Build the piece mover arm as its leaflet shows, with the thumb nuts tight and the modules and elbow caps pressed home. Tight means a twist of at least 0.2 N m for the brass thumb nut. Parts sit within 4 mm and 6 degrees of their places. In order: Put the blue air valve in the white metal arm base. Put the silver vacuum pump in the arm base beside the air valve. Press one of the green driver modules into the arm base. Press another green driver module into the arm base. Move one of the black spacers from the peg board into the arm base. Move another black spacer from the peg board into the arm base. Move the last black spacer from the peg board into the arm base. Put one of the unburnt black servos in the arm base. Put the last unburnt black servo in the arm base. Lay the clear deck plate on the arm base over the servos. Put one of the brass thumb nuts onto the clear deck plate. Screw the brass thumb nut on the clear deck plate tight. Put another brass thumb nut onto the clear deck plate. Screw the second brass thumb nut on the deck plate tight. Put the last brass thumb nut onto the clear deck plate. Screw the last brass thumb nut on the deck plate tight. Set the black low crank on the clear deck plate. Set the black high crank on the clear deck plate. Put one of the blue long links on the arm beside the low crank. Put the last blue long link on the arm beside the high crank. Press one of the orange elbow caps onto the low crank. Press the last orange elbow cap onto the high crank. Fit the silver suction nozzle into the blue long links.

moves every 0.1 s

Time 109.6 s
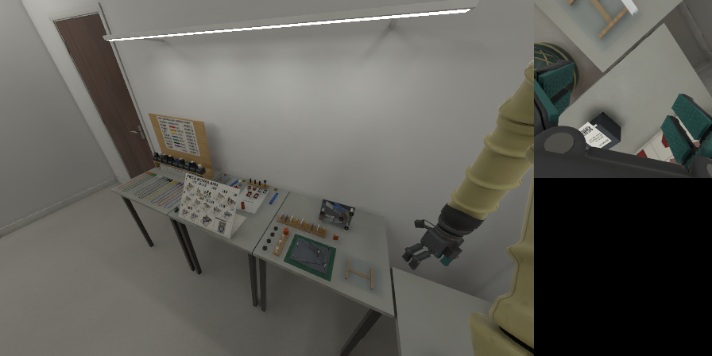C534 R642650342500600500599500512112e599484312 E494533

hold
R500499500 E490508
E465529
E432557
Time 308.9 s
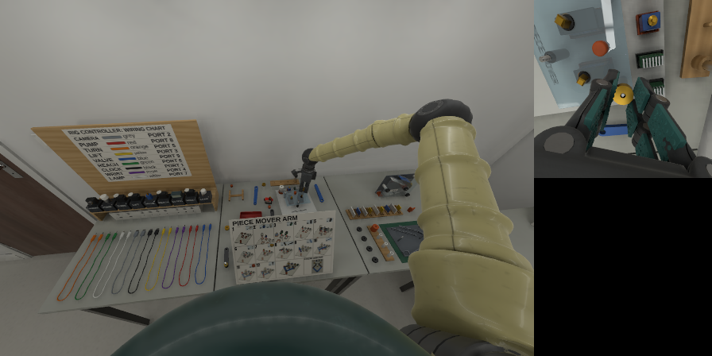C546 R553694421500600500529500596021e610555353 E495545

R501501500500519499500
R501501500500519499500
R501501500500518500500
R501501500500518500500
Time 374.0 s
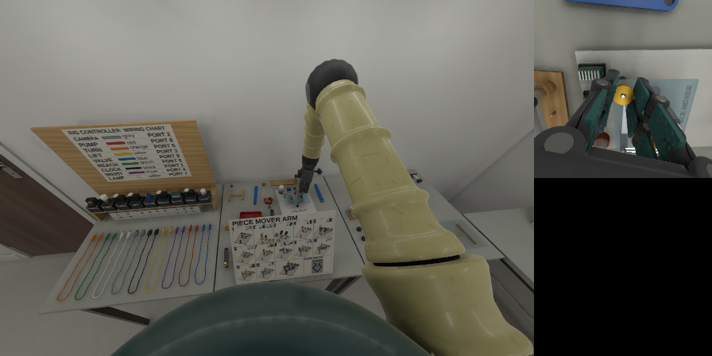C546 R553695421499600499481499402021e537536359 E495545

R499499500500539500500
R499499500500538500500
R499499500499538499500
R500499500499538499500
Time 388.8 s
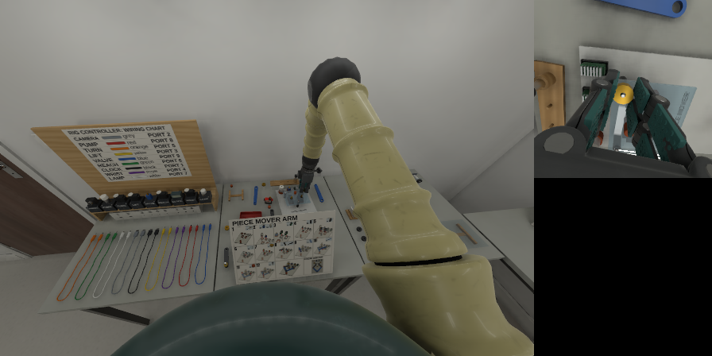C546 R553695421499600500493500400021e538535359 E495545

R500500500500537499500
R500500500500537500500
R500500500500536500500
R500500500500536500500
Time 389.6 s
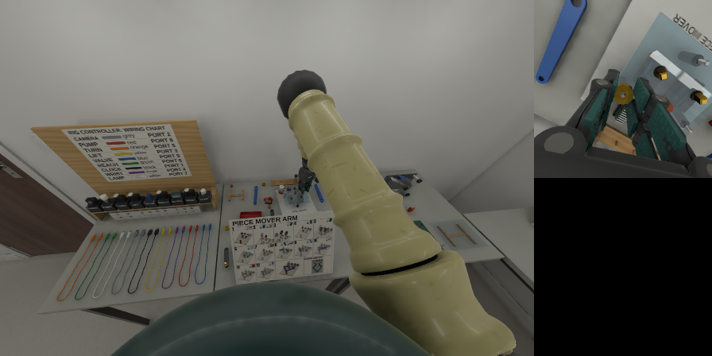C546 R553695421500600500407500463021e520541357 E495545

R500499499500526500500
R500499499500517499500
R500499500500514499500
R500500500500513500500
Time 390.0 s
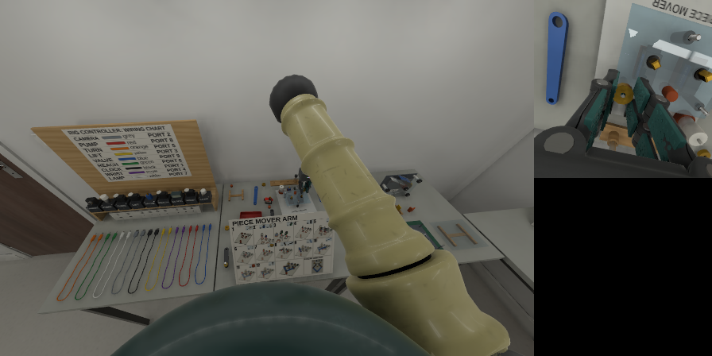C546 R553695421500600500401500488021e516543356 E495545

R500500500500513500500
R500500499500513500500
R500500499500513500500
R500500499500513500500
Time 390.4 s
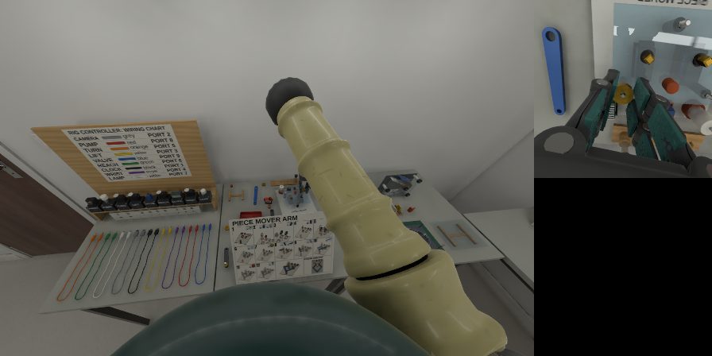C546 R553695421500600500400500505021e513544355 E495545

R500500499500512500500
R500500499500508500500
hold
hold
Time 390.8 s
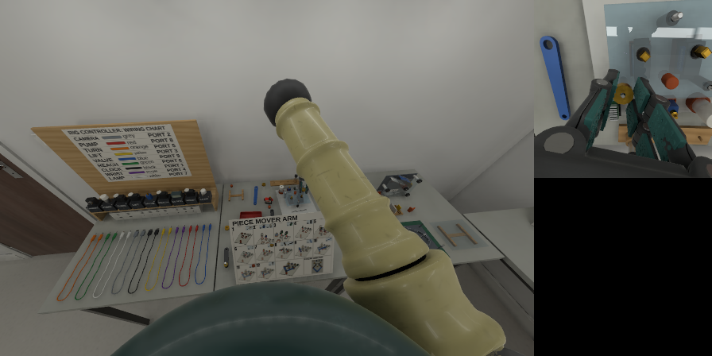C546 R553695421500600501401500515021e512545355 E495545

R500500500500500500515
R500500500500500500513
hold
hold
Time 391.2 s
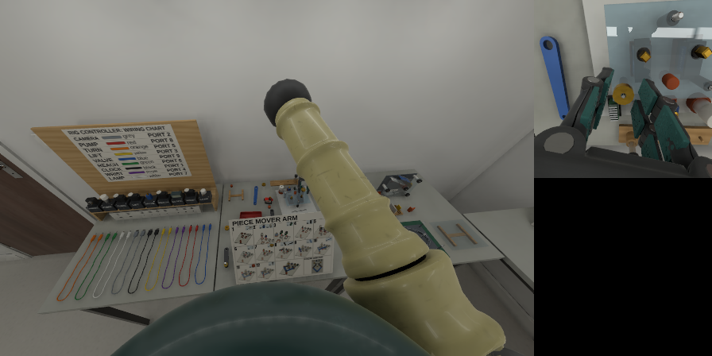C546 R553695421500600500401500515035e512545355 E495545

hold
hold
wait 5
R500499500500493500500
R500499499500480500500
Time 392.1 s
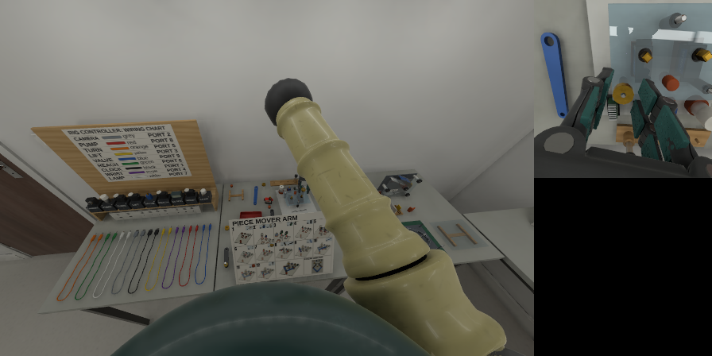C546 R553695421500600500401500511035e513544355 E495545

R500500499500472500500
R500500500500470500500
R499500500500470500500
R500499500500470500500
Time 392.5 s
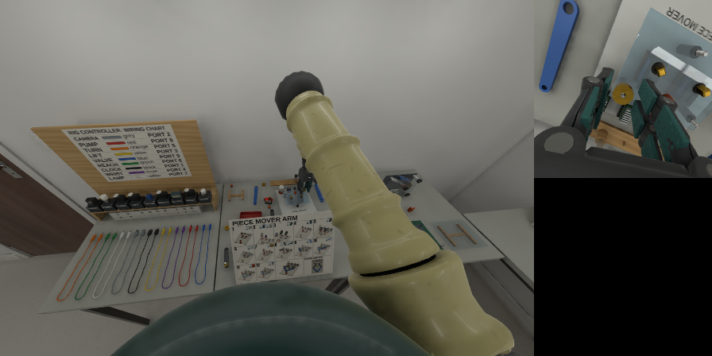C546 R553695421500600500408500462035e519541356 E495545

R499499500500470500500
R500499500500470500500
R500500500500470500500
R500500500500470500500
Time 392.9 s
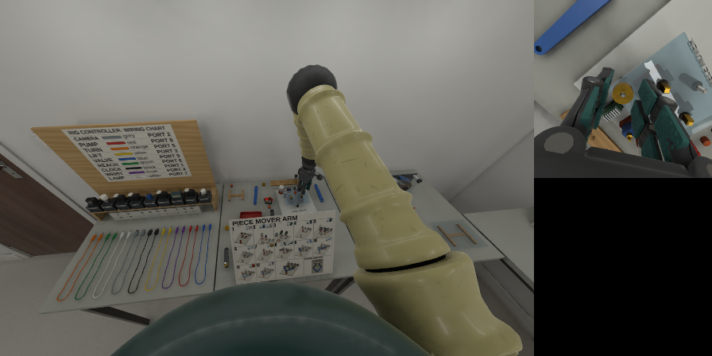C546 R553695421500600500435500424035e526538357 E495545

R500500500500470500500
R500500500500470500500
R500499500500471500500
R500499500500471500500
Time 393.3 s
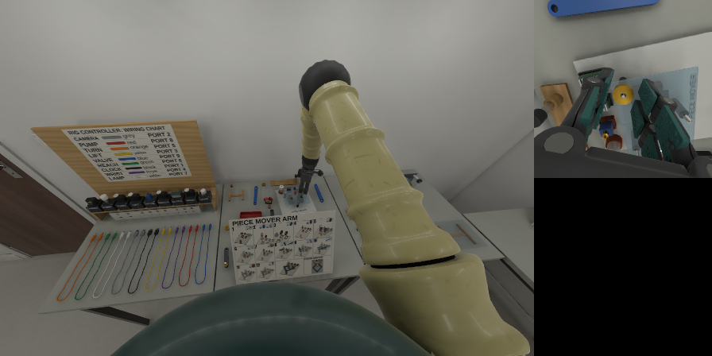C546 R553695421500600500476500403035e533536358 E495545

R499499499500470500500
R500500499500470500500
R500500499500470500500
R500500500499471500500
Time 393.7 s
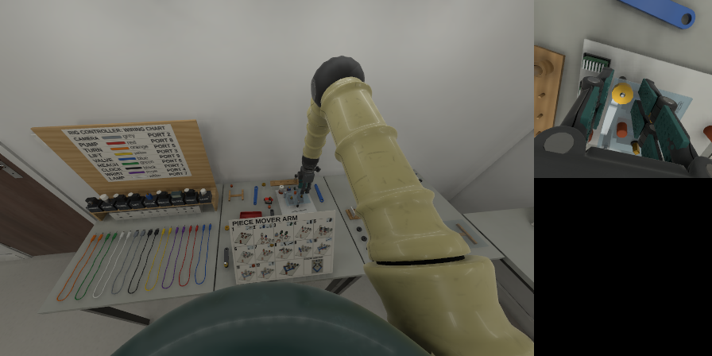C546 R553695421500600500522500402035e540534359 E495545

R500500500499470500500
R499500500500470500500
R500499500500470501500
R500499500500470501500
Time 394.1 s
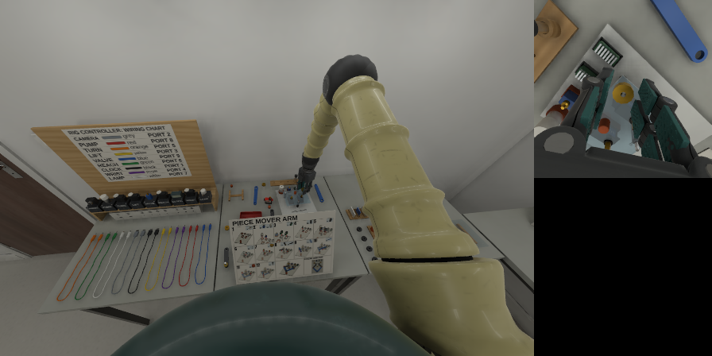C546 R553695421500600499559500419035e548534359 E495545

R501500500500471500500
R499500500500471500500
R499499500500470500500
R499499499500470500500
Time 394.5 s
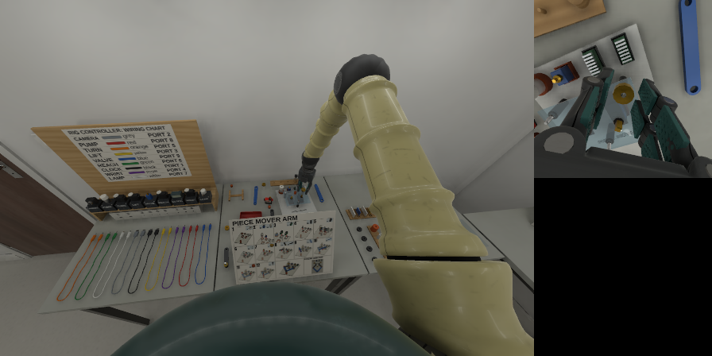C546 R553695421500600499591500459035e555534360 E495545

R500500499500470500500
R500500500500477500500
R501499500500490500500
hold
